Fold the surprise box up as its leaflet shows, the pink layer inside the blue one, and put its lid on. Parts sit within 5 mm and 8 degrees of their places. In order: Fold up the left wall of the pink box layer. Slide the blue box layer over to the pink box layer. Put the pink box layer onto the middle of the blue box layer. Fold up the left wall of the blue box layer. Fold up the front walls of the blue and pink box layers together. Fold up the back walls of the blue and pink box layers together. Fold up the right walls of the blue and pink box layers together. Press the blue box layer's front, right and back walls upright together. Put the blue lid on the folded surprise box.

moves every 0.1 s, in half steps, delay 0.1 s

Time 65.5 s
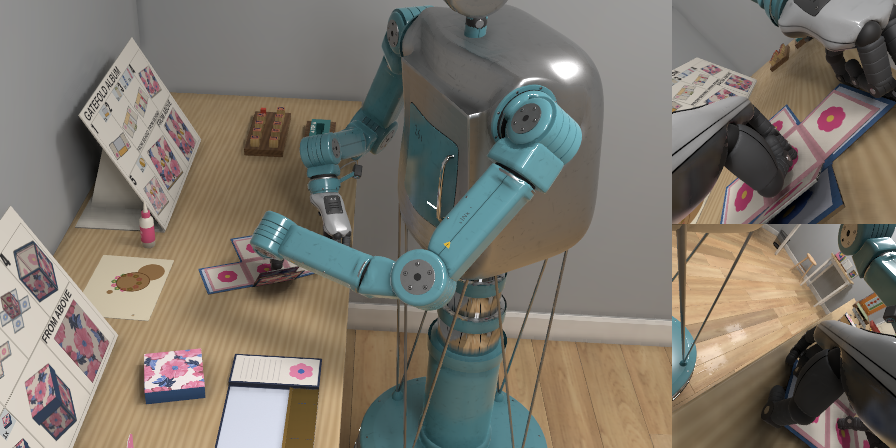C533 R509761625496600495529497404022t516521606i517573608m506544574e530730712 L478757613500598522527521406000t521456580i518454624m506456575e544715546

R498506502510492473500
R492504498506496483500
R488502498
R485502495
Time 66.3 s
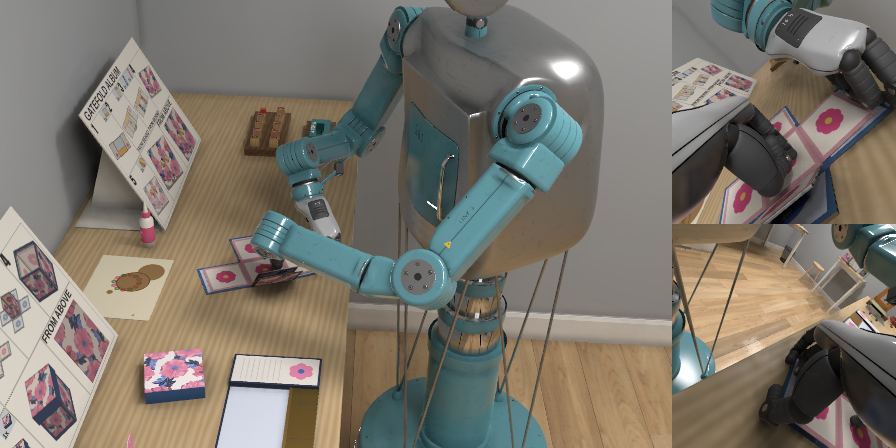C533 R507761625511599501533497406022t519521606i517573608m506544574e522729707 L478757613500598522527521406000t521456580i517454624m506456575e544715546

R490474498 Li499495501
R485462495t496500500
R477456491t496500500
R468454487 Li499494502
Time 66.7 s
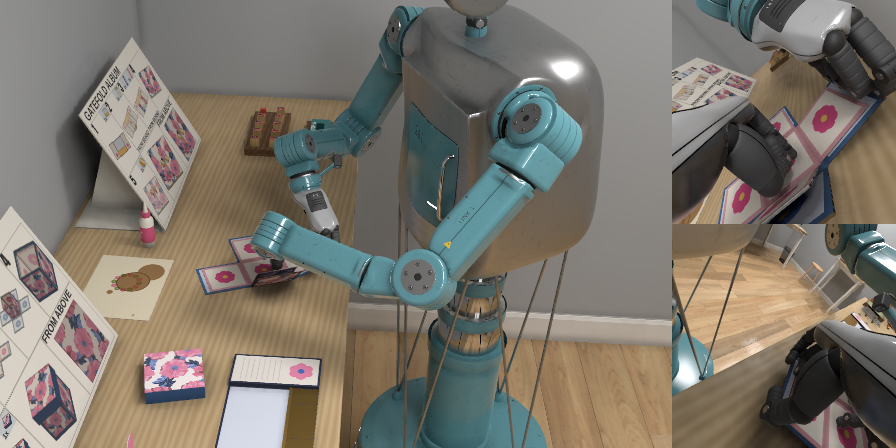C533 R506755624511599501533497405022t518521607i517572608m506544574e520729706 L478757613500598522527521406000t521456580i517454624m506456575e544715546

R468458487498500502500t496500499
R490482498496500509500 Li499494502
R521510508494500517500t495501499e534508525
R534536513492500519500e554512538
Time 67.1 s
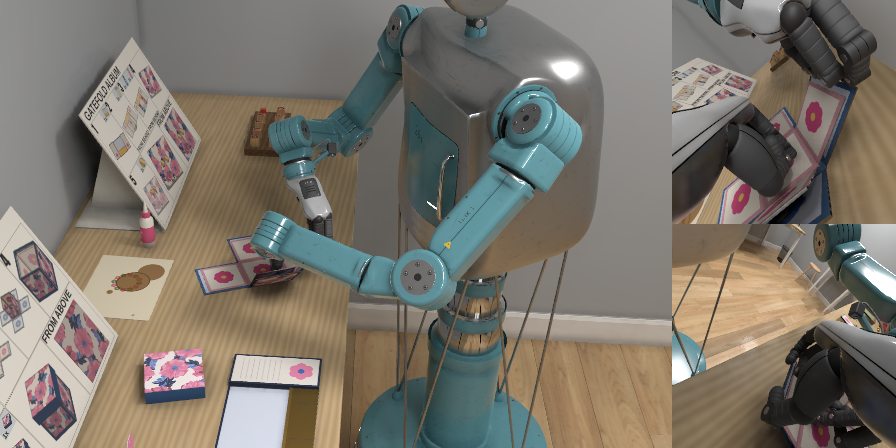C533 R503749623506600499533497405022t516521606i517572608m506544574e515727704 L478757613500597522527521406000t521456580i517452624m506456575e544715546

R530548512492498519500t500501500e555508538
R517548508494498517500t503500501 L502514500
R507538504495500513500
R500522500496500507500t502500500
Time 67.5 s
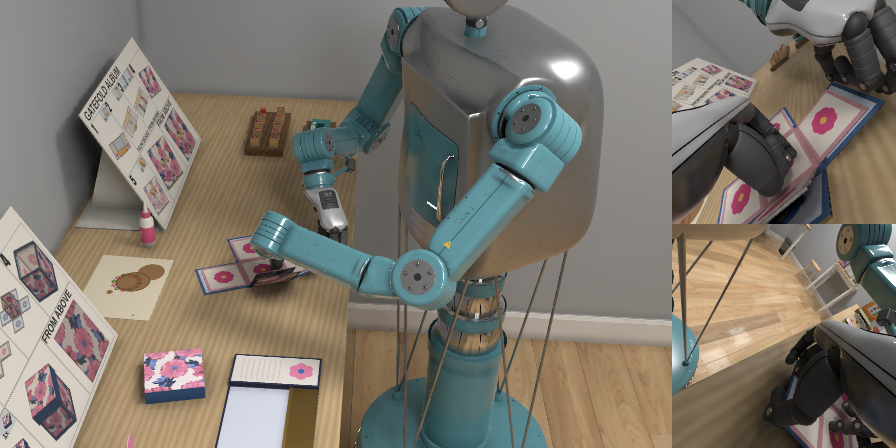C533 R507758625493600494534497406022t515521606i517573608m506544574e526729711 L478757613500597522527521406000t521456580i517452624m506456575e544715546

R500508500
hold
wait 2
R488502500499500504500
R480504498498500508500
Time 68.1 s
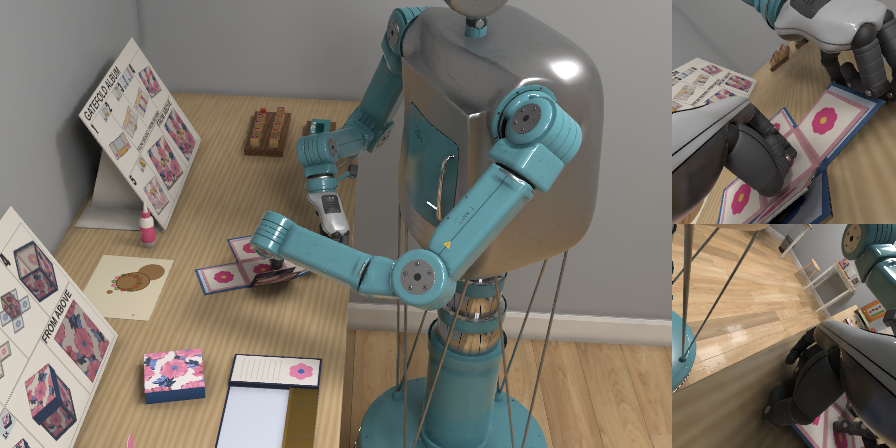C533 R507760625491599493534497406022t516521606i517573608m506544574e528729713 L478757613500597522527521406000t521456580i517452624m506456575e544715546

R480504498498502510500
R486498497496500509500
R493488496496500509500t498500500
R495476497496500509500
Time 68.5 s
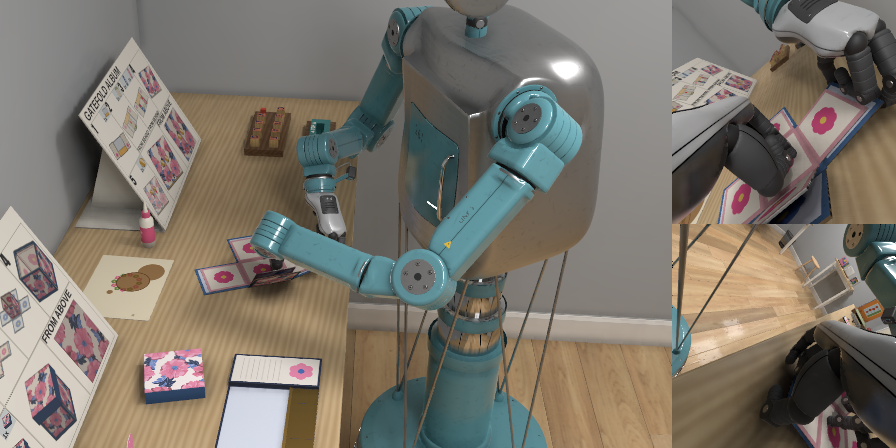C533 R505760625485599492534497406022t518521606i517573608m506544574e528729713 L478757613500598522527521406000t521456580i517452625m506456575e544715546

R485464493496500511500
R469452490495500515500
R456446485494500519500
R447450481494502521500
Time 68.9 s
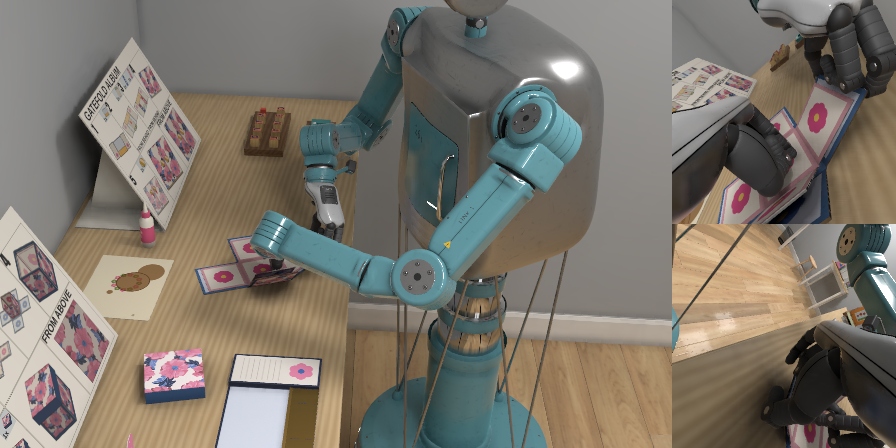C533 R501753623476596488534497406022t517521607i517573608m506544574e526728713 L478757613500598522527521406000t521456580i517452624m506456575e544715546

R443460480491502523500t499501500
R443472480491500523500e479500481
R449484481494500517500e483500482
R457492483496500511500e483498484
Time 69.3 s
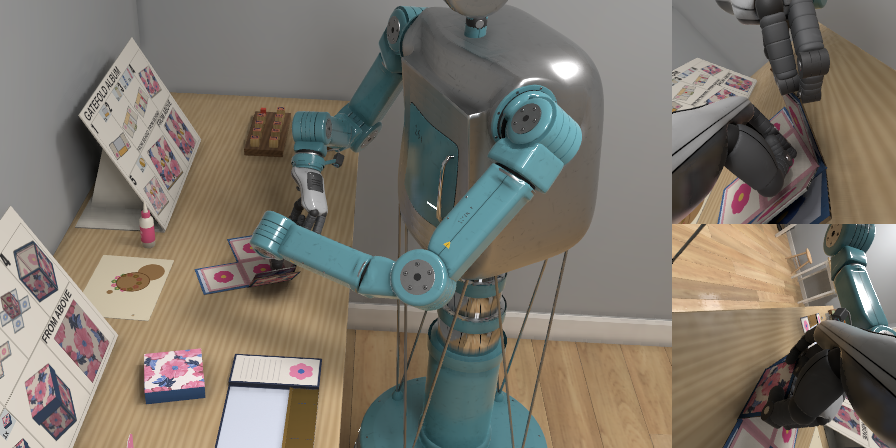C533 R489745619462591483534497406022t516521607i517573608m506544574e520728710 L478757613500597522527521406000t521456580i517452624m506456575e544715546

R466498489e486496489
R480500496
R507496504503500496500
R530488512504500491500
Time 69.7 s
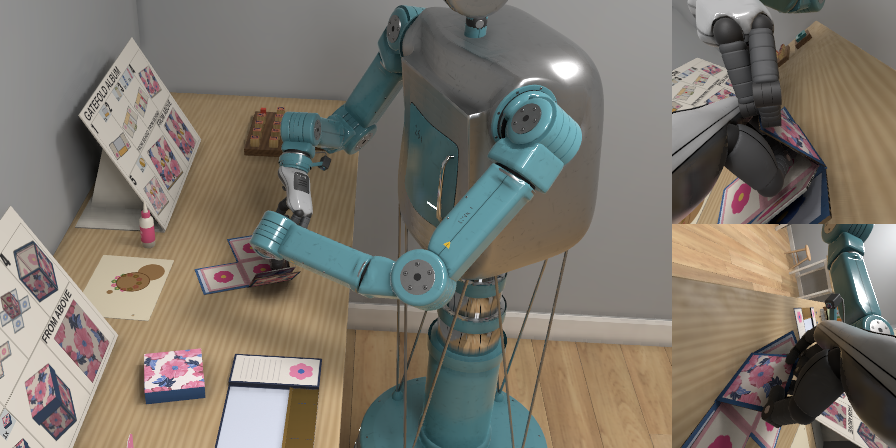C533 R483743617457588481534497406021t517522607i517573608m506544574e517727707 L478757613500597522527521406000t521456580i517452625m506456575e544715546

R541478521504500489500
R534468532504500491500t499500499
R518462553504500491500t500499499
R499462573504500491500t500499500
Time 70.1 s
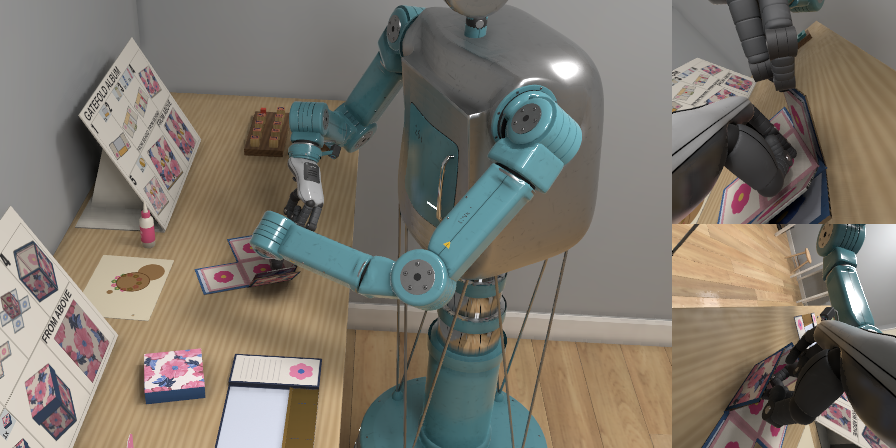C533 R490739621462591484534497406021t516522606i517573608m506544574e517727709 L478757613500597522527521406000t521456580i517452625m506456575e544715546

R471476582504500491500t501499501e495466566 L504514501497500504500
R447492577502500492500 L506512499494500507500
R424506560502500492500 L506512499494500509500
R412514541504500491500 L504512501494500509500i499495501
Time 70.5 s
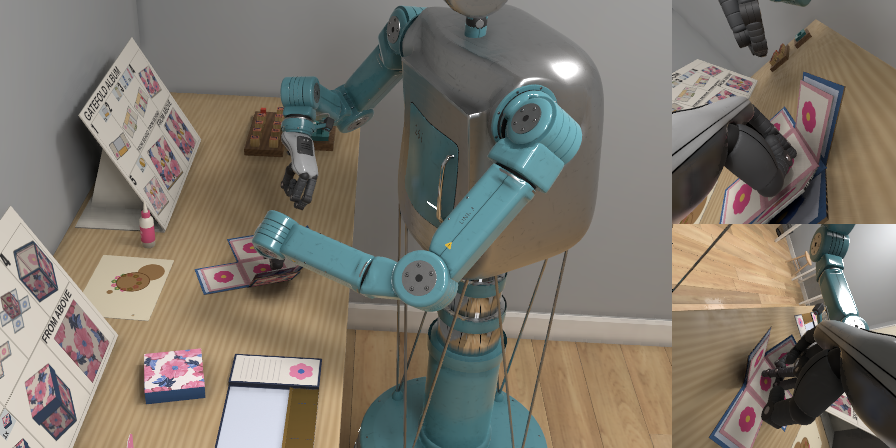C533 R485734636468594485534497406022t516521607i517573608m506544574e516720722 L478757613497598521526521406000t521456580i517452625m506456575e545715545

R405518517504500493500 L504512501496500509500
R404520499504500493500 L504512501496500509500
R404524478504500493500 L504512499494500509500i499494502
R407526465504500493500e446498428 L504512499494502507500
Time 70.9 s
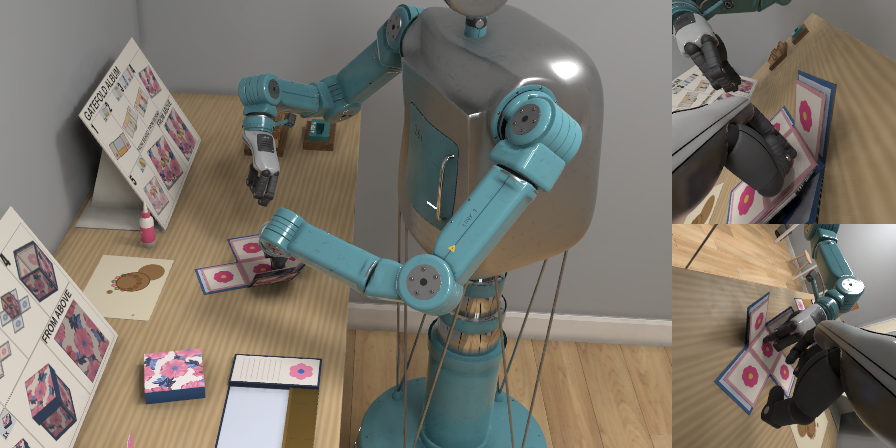C533 R466737641474596487534497406022t517521607i517573608m506544574e508716721 L479757613490598519525521405000t521456580i517453624m506456575e547716544

R416526450504500493500
R425524436503502495500 L502512500498500502500
R440520426503502495500
R454520417503500495500 Li499496501
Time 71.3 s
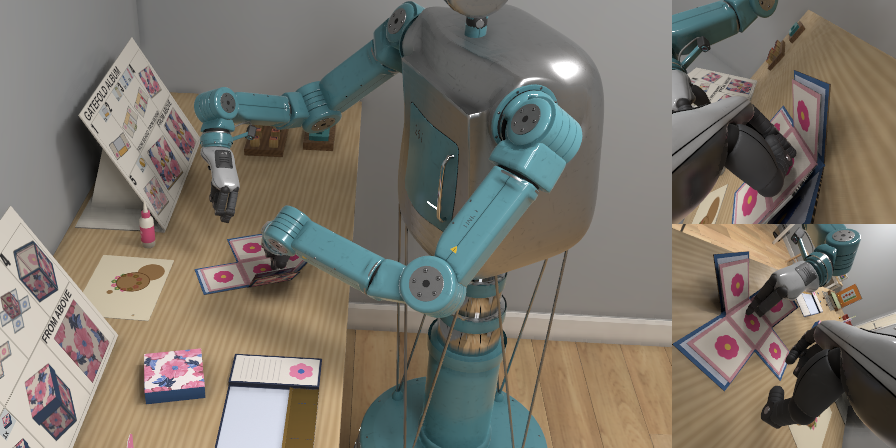C533 R449742631480597489534497406022t517521607i517573608m506544574e496714704 L479756613486598517523520405000t521456580i517451625m506456575e548716543

R468522410503500495500
R475528405503500495500
R482542410503500495500
R488556422502502492500 L502512498
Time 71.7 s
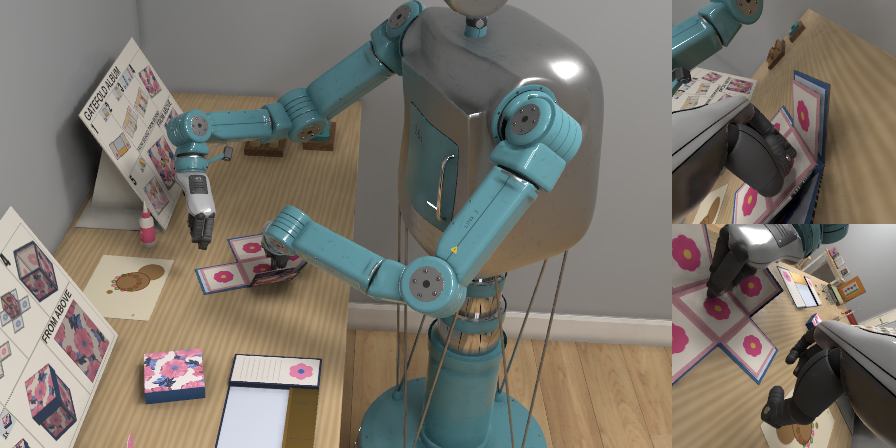C533 R441747614485599492534497406022t517521607i517573608m506544574e489710685 L479757613486598517524520405000t521456580i517452625m506456575e548717543

R495560446502502492500
R498552469503500495500
R500532488
R499512496
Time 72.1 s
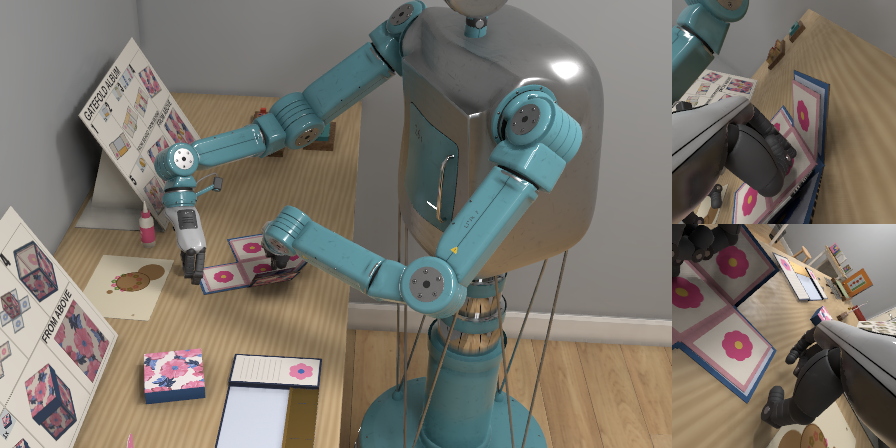C533 R440758602491599494534497406022t517521607i517573608m506544574e487705670 L479757613486598517524520405000t521456580i517452625m506456575e548717543

hold
hold
Li499496501
R502506502
R503514507498502498500
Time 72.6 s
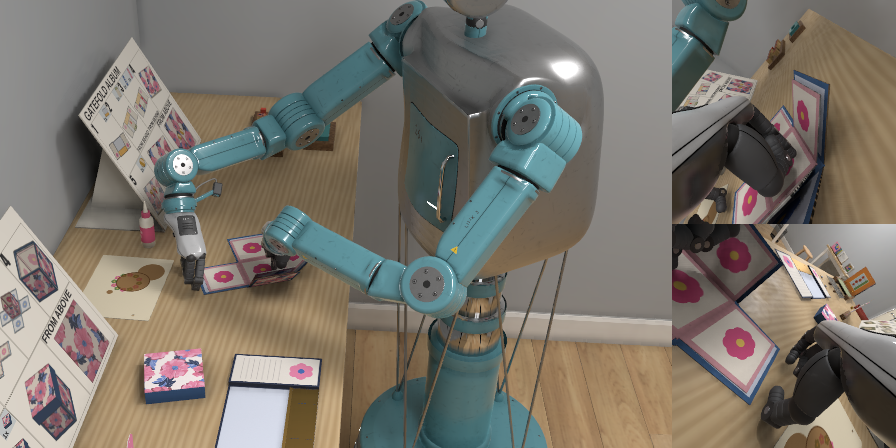C533 R440759601491599494534497406022t517521607i517573608m506544574e488705669 L479757613486598517524520405000t521456580i517452625m506456575e548717543

R505514507
R511508508
R515504507
R517502508
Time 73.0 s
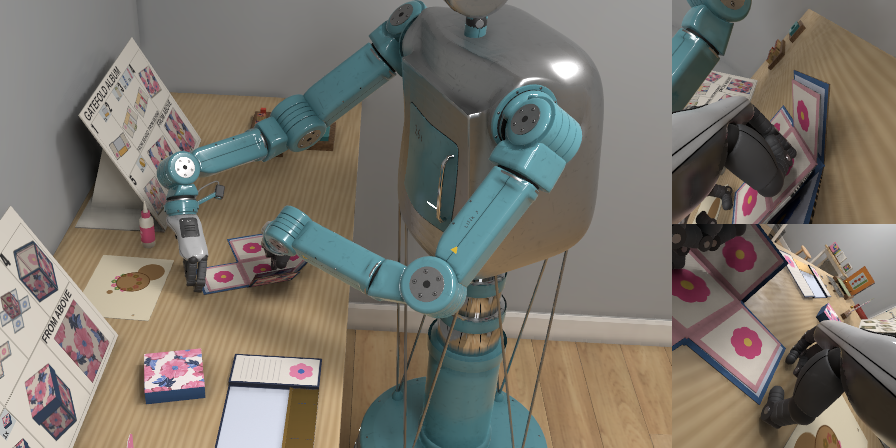C533 R441761602492599493533496406022t517521607i517573608m506544574e489707670 L479757613486598517524520405000t521456580i517452625m506456575e548717543

R515500505
R511498504
R507492504 Li499495501
R505482503t503500499
